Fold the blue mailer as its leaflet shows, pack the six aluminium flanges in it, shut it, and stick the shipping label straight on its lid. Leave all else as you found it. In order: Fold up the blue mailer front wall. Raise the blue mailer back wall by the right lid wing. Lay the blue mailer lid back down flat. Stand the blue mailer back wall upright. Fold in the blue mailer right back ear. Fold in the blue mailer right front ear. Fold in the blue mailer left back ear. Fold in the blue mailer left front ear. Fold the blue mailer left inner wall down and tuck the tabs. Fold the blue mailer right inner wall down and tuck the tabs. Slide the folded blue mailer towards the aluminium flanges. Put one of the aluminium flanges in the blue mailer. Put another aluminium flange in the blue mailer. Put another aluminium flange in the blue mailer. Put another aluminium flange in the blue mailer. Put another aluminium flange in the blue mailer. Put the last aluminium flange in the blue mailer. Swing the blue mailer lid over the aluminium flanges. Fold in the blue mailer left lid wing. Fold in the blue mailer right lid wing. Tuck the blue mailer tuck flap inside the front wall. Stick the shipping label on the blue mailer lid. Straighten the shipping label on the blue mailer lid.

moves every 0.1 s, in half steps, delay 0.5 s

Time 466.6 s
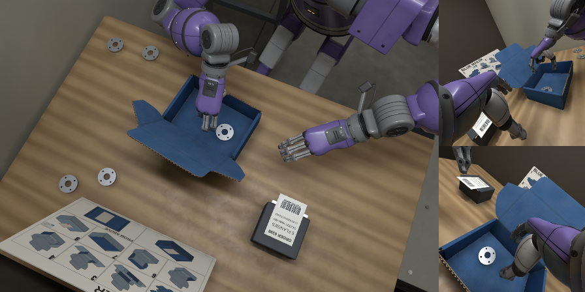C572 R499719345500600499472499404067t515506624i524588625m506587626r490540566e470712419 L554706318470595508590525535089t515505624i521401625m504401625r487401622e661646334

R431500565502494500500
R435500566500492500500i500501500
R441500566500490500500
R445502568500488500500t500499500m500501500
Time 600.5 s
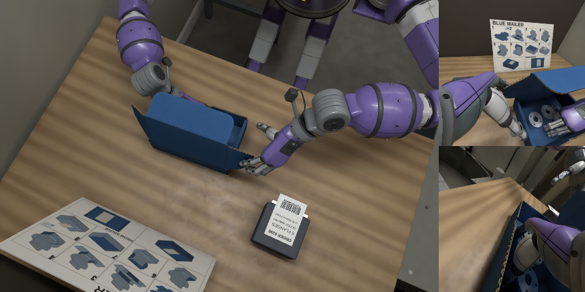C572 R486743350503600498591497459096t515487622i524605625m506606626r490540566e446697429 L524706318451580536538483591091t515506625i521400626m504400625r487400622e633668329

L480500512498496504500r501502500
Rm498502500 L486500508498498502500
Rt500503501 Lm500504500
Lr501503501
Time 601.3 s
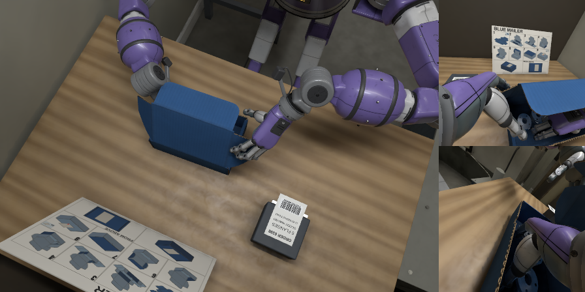C572 R486743349503600498591497459096t515488623i524605625m507606625r490540566e446697429 L517705326444579526530490595091t515506625i521400625m504399625r487399621e626670327

hold
hold
Rt500504501 Lm501505501
Rm497502501 Lr501504500
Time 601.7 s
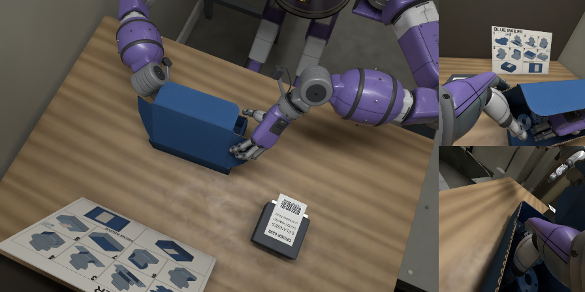C572 R486743349502600498591497459096t515488623i524605625m507606625r490540566e446697429 L517705326444579526530490595091t515506625i521401625m504400625r488399621e626670327

Rt500505501
hold
Rt500504500 Lm500505500
hold
Lm500505500r500504501
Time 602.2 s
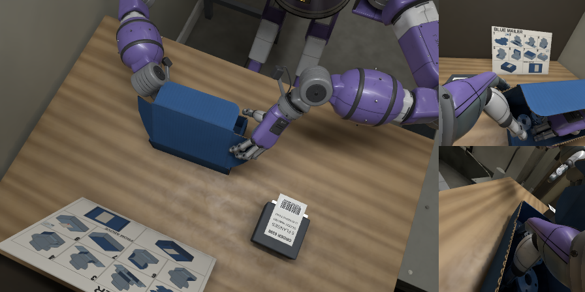C572 R486743349502600498591497459096t515488623i524605625m507606625r490540566e446697429 L517705326444579526530491595091t515506625i521401626m504400625r487399622e626670327

R502516500t500505501
Rm497501501 L498502502502500500500
hold
hold
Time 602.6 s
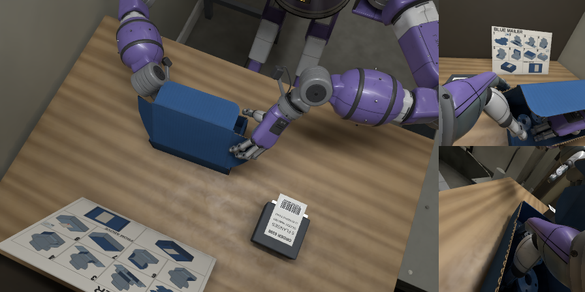C572 R486743349503600498591497459096t515488623i524605625m506607625r490540566e446697429 L517705326444579526530490595090t515506625i521401626m504400625r488400621e626670327

hold
Rm498501501 Lr501503501
hold
Lm501505501
R502516500
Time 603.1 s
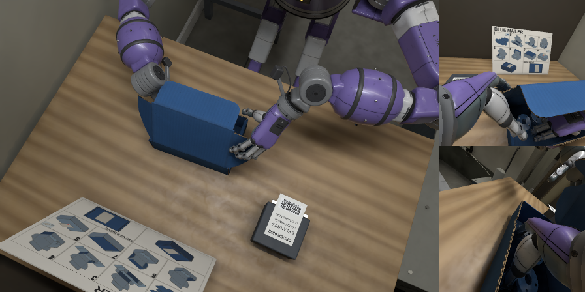C572 R486743350502600498591497459096t515489622i524605625m506606625r490540566e446697429 L517705326443578525529490595090t515506625i521401626m504401626r488400622e626670327

hold
Lm501505500
Rm498501500
hold
Lr500503500
Rm498500501
hold
hold
Lm500504500r500503501
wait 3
Rm498500501
Rt501504501
hold
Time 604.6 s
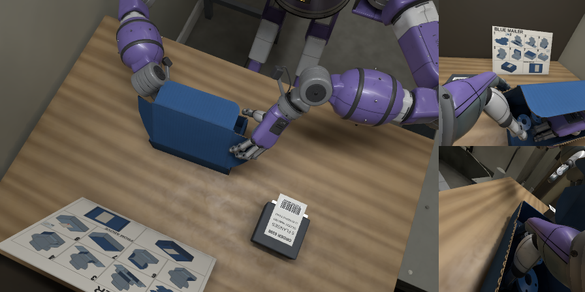C572 R486743349502600498591497459096t515489622i524605625m506606625r490540566e446697429 L517705326443578525529490595090t515506625i521401626m504401625r487400622e626670327

hold
hold
hold
hold
hold
Rm498499501 Lr500503500
Lm501504501
hold
hold
hold
hold
hold
hold
Lr500503501
Lm500504500
hold
hold
Rm498499502
hold
hold
Rt501504501m498500501 Lr501504501
hold
hold
hold
hold
hold
Rm498501500 Lr500503500
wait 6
Rm498500501
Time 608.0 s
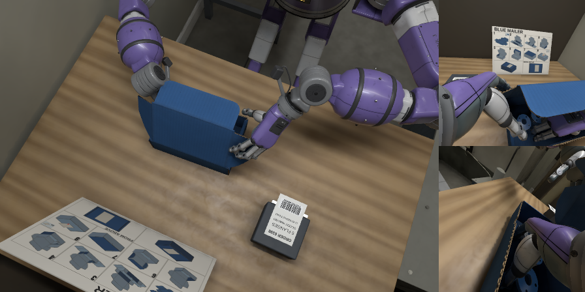C572 R486743349502600498591498459096t515490623i524605625m506606625r490540566e446697428 L517705326443578525529490595090t515506625i521401626m504401625r487400621e626670327

hold
L500502500
L500502494502504500500r501503501
L504502484502504498500
L510500476504504498500
L514500472504506496500
L518502474504506496500r499501500
L522502476504506496500m501500500e522488506
L528502480m500499500r499500500
Rt502503501 L532504482502504498500r499499500
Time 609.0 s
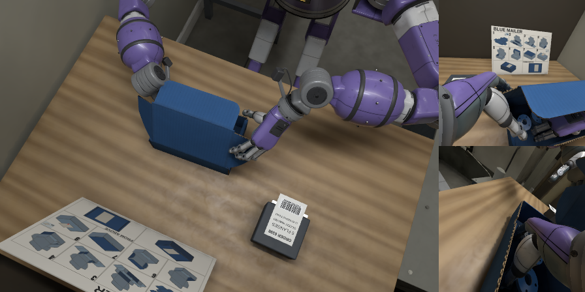C572 R486743349502600498591498459096t515490623i524605625m506606625r490540566e446697428 L517705325444579527531490595089t515506625i521401626m504402625r488401622e627670328

L526508486504506496500m499498500r500498500
L518508492m499498500
L510510506
L508512520m500499500
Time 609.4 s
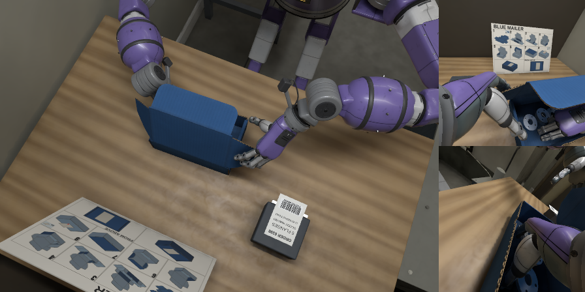C572 R486743349502600498591497459096t515490623i524605625m506606625r490540566e446697428 L521705320448579531535486593089t515506625i521401626m504404625r488402622e631668329

L506514530
L504512532
L498508526500498502500m500501500
L494506522498498502500m500502500
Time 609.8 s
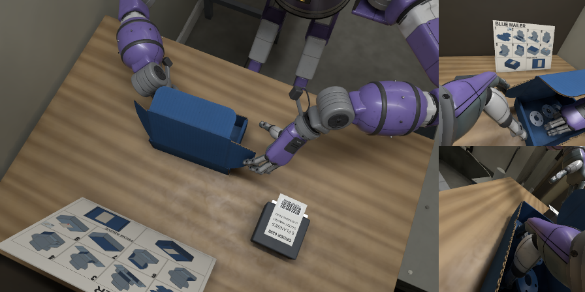C572 R486743349502600498591497459096t515489623i524605625m506606625r490540566e446697428 L527706318450579534537484591090t515506625i521401626m504401625r488401622e636668330

L492504518498498502500
Rm499501501 L492502514m500503500
Lm500503500
Rm499502501 Li502505501m500503500
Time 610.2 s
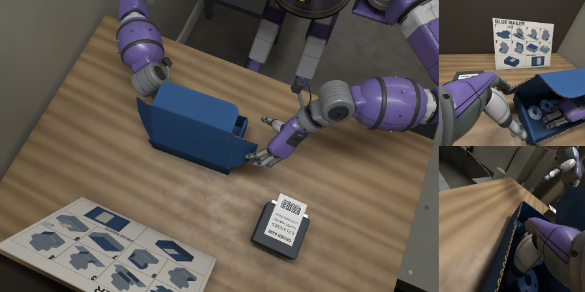C572 R486743349502600498591497459096t515489623i524605625m506606625r490540566e446697428 L528708324450580534537484592092t515506625i521400625m504399625r488401622e637670331

Rt501503501
Rm498502501 Li502506501
Li502506501
Lm501503501
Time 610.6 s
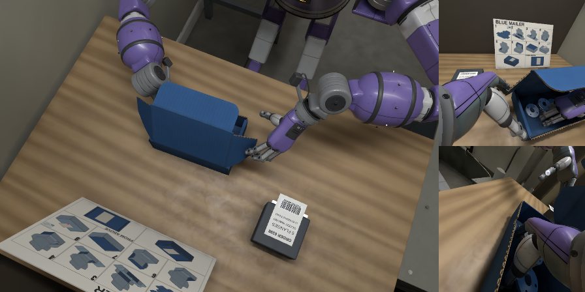C572 R486743349502600498591497459096t516489623i524605625m506606625r490540566e446697428 L527709326448579532535486593092t515506625i520398625m504399625r488401622e637671331

Li503506502
Rm498502500 Li503506502
Rt500502500 Li502507502
Lm500501500
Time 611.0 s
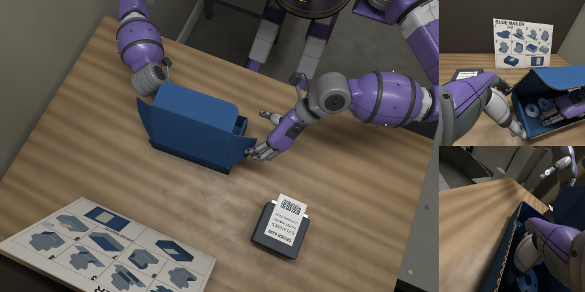C572 R486743349502600498591497459096t516490623i524605625m507606626r490540566e446697428 L527709326448579532535486593091t515506625i520398625m504400625r488401622e637671331

hold
Rt501503501
Lm500500499
Rm498502501 Li501507501
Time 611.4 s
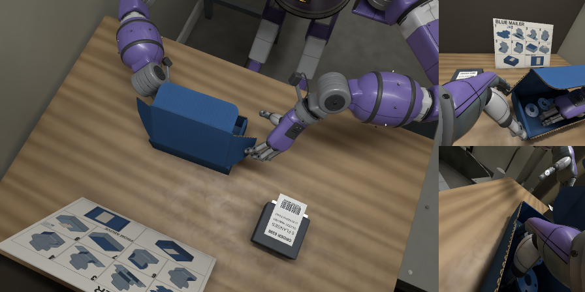C572 R486743349502600498591497459096t516490623i524605625m507606626r490540566e446697429 L527709326448579532535486593090t515506625i521399625m504402626r488401622e637671331

Lm500499500
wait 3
Rt500502500
Li501507502
hold
Rt500503501
Rm498503500 Li502508502
hold
hold
L496500502i501507501
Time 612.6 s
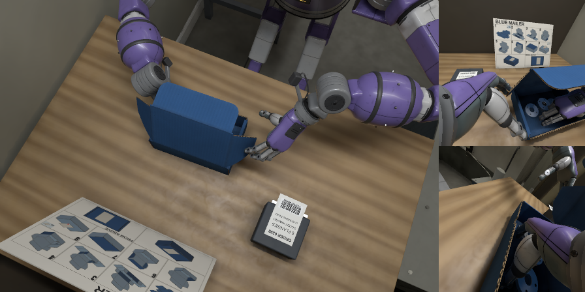C572 R486743349502600498591497459096t515490623i524605625m506606625r490540566e446697429 L527709326448579532535486593090t515506625i521400625m504401625r488401622e637671331

hold
Rt501502500
Li501506501
Rm497503500
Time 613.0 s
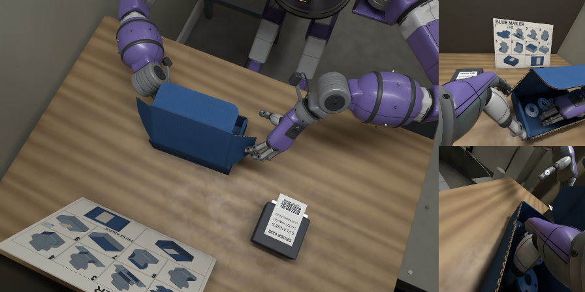C572 R486743349502600498591497459096t515490623i524605625m506606625r490540566e446697428 L527709326448579532535486593090t515506625i521401626m504401625r488401622e637671331

Rt501503501
hold
Li501505501
hold
Rm499501501
hold
